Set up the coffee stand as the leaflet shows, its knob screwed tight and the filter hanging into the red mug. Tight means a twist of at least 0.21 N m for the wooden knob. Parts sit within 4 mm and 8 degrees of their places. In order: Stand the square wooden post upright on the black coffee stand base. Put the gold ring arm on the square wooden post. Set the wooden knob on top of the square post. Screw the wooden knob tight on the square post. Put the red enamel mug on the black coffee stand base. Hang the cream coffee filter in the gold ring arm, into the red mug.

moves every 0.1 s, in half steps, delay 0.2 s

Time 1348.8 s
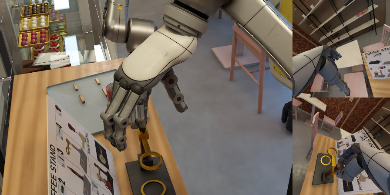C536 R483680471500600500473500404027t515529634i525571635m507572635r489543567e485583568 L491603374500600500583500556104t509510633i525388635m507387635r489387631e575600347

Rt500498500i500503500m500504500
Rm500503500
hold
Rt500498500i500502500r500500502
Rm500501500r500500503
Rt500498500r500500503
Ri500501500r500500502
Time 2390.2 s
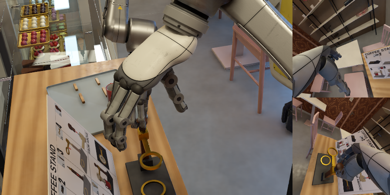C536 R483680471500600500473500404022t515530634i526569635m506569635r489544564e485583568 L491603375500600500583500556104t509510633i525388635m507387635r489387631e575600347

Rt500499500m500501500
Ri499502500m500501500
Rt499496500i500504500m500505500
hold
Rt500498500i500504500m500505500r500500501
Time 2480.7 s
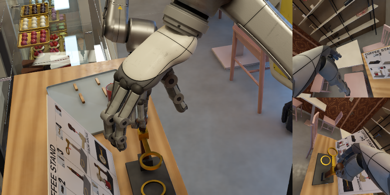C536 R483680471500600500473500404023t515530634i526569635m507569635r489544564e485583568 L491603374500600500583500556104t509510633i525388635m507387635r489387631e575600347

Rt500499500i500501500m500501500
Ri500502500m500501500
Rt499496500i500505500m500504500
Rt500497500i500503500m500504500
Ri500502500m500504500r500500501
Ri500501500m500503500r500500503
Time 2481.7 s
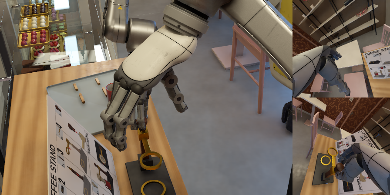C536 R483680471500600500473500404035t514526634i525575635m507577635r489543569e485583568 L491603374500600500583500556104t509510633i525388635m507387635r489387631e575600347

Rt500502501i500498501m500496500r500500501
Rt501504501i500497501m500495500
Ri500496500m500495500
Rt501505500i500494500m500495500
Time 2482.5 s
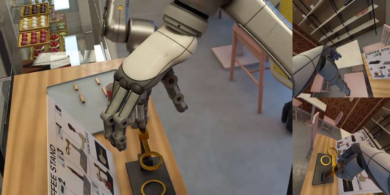C536 R483680471500600500473500404024t515531634i525570635m507570635r489543571e485583568 L491603375500600500583500556104t509510633i525388635m507387635r489387631e575600347

Rt502522493r500500497
Rt502522493i498490497m499489496r500500497
Rt502521493m500490496r500500497
Rt501520493r500501497
Rt501520494i499491498m500491497r500501497
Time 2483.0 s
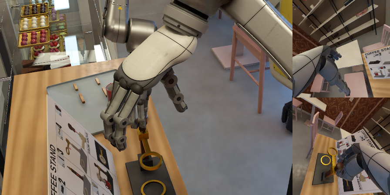C536 R483680471500600500473500404021t516532634i526569635m506569635r489543566e485583568 L491603375500600500583500556104t509510633i525388635m507387635r489387631e575600347

Rt500510498i499495499m500496499r500500499
Rt500500501i500500499m499500500r500499502
Rt500499500i500501500m500501500
hold
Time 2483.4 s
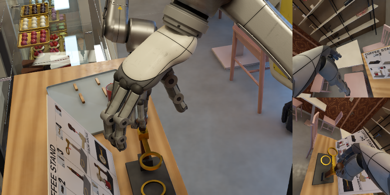C536 R483680471500600500473500404024t515530635i525570635m506570635r489544565e485583568 L491603375500600500583500556104t509510633i525388635m507387635r489387631e575600347

Rt500500499i500501500m500501499
Ri500501500m500501500
Rt500497500i500504500m500505500
Rt499496499m500504500
Ri500502500
Rt500498500i500501500m500501500r500500502
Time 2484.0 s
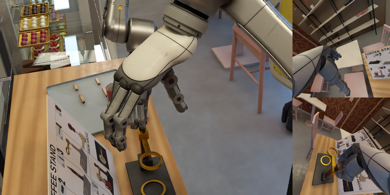C536 R483680471500600500473500404031t515527634i526574635m506575635r489543565e485583568 L491603374500600500583500556104t509510633i525388635m507387635r489387631e575600347

Ri500502500m501501500r500500504
Rr500500504
Rr500500503
Rr500500502
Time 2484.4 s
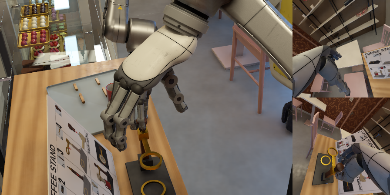C536 R483680471500600500473500404035t514525634i526576635m507576635r489543569e485583568 L491603374500600500583500556104t509510633i525388635m507387635r489387631e575600347

Rt500503500i500498500m500498500
Rt501504500i500496500m500496500r500500501
hold
Rt500503500i500496500m500496500
Rt500503500i500496500m500496500
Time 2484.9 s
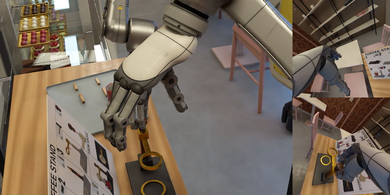C536 R483680471500600500473500404029t515528634i526573635m507573635r489543571e485583568 L491603374500600500583500556104t509510633i525388635m507387635r489387631e575600347

hold
Ri499500500m500499500
Rt501509498i499498499m500497499r500501497
Rt501516495i499495498m500494497r500500497
Rt501516495i499494498m500493497r500500497
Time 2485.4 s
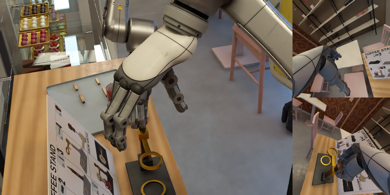C536 R483680471500600500473500404025t515530634i525570635m507570635r489543571e485583568 L491603374500600500583500556104t509510633i525388635m507387635r489387631e575600347

Rt501517495i499492498m499491497r500500497
Rt501516496r500500497
Rt501516496r500500497
Rt501515496i500493498m500493497r500501497
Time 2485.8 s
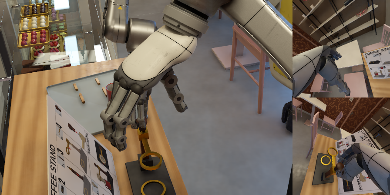C536 R483680471500600500473500404022t515532633i525570635m506570635r489544567e485583568 L491603375500600500583500556104t509510633i525388635m507387635r489387631e575600347

Rt500515496r500501497
Rt500508498i500497499m500497499r500500499
Rt500500499i499500500m499500500r500499502
Rt500499500i499501500
Ri499501500m500501500
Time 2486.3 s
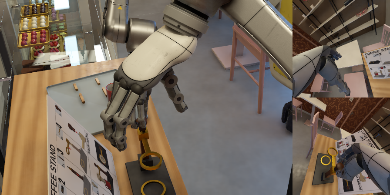C536 R483680471500600500473500404023t515531634i526569635m506570635r489544563e485583568 L491603375500600500583500556104t509510633i525388635m507387635r489387631e575600347

Rt500499500i500501500
Ri500502500m501502500
Rt499497500i500504500m500504500
hold
Rm500503500r500500501
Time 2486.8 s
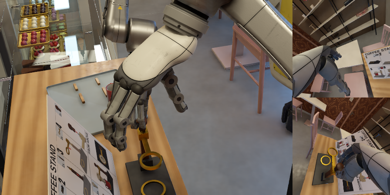C536 R483680471500600500473500404028t515528634i525572635m506572635r489544565e485583568 L491603374500600500583500556104t509510633i525388635m507387635r489387631e575600347

Ri500502500m500502500r500500503
Rt500499500m501502500r500500504
Rr500500504
Rr500500503
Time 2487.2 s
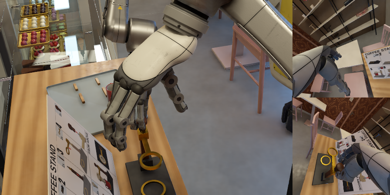C536 R483680471500600500473500404034t515526634i525575635m506576635r489543568e485583568 L491603374500600500583500556104t509510633i525388635m507387635r489387631e575600347

hold
Rt500503500i501499500m500497500r500500501
Rt501504500i501497500m500496500
Rm500496500
Rt500503500i500497500m500496500
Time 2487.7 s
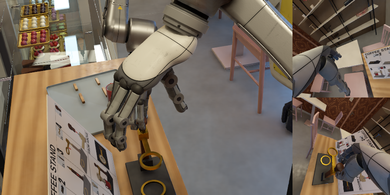C536 R483680471500600500473500404031t515528634i526575635m507574635r489543571e485583568 L491603374500600500583500556104t509510633i525388635m507387635r489387631e575600347

Rt500503500i500497500m500496500
Rt500498500
Ri500497501m500501500
Rt500505499i499500500m500498499
Rt501512498i499498499m500495498r500500497
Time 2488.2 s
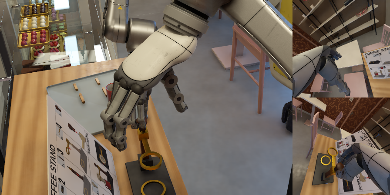C536 R483680471500600500473500404027t515528634i526570635m507571635r489543571e485583568 L491603374500600500583500556104t509510633i525388635m507387635r489387631e575600347

Rt501516496i499496498m500493497
Rt501515496i499494498m500493497r500500497
Rt501515496m499492497r500500497
Rt501515496i499493498r500500497
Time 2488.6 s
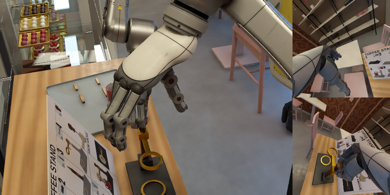C536 R483680471500600500473500404023t515531634i525570635m507570635r489543568e485583568 L491603375500600500583500556104t509510633i525388635m507387635r489387631e575600347

Rt501516495m499491497r500500497
Rt501516495r500501497
Rt500508498i500497499m500496499r500500499
Rt500499500i500501500m500501500r500500502
hold
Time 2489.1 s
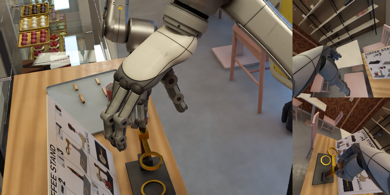C536 R483680471500600500473500404022t515531634i525570634m506569635r489544564e485583568 L491603375500600500583500556104t509510633i525388635m507387635r489387631e575600347

Ri500501500m500501500
Rt500499500i500501500m500501500
Ri500502500m500502500
Rt500497500i500503500m500504500
Ri500502500m500503500
Rm500502500
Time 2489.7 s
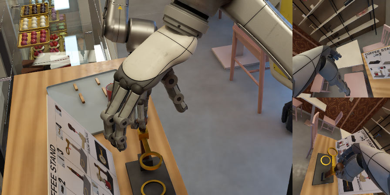C536 R483680471500600500473500404028t515528634i525572635m506572635r489544566e485583568 L491603374500600500583500556104t509510633i525388635m507387635r489387631e575600347

Rt500499500i500501500m500502500r500500502
Rt500499500i500502500r500500504
hold
Ri500502501r500500503
hold
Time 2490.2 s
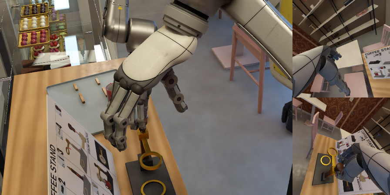C536 R483680471500600500473500404033t515526634i525575635m506576635r489544569e485583568 L491603374500600500583500556104t509510633i525388635m507387635r489387631e575600347

Rt500503501i500499501m501497501
Rt501504500i500495500m501496500
Rt501504500i500494500m500495500
Rt501505500i500494500m500495500
Rt500505499i500498499m500498499
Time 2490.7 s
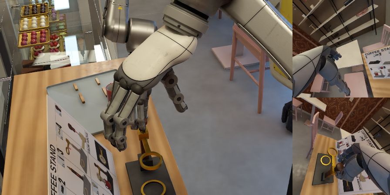C536 R483680471500600500473500404029t515528634i526573636m507573635r489544571e485583568 L491603374500600500583500556104t509510633i525388635m507387635r489387631e575600347

Rt501513497i499496498m500495498r500500497
Rt502521493i499492497m499491496
Rt502522493i499491497r500500497
Rt502522493i499489497m499489496r500500497
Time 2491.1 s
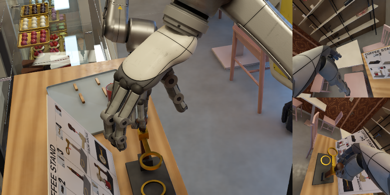C536 R483680471500600500473500404023t515531634i525570635m507571635r489544570e485583568 L491603375500600500583500556104t509510633i525388635m507387635r489387631e575600347

Rt502522493m500489496r500500497
Rt502522493r500500497
Rt501522493i498490497m500490496r500501497
Rt501521493i498491497m500491496r500501497
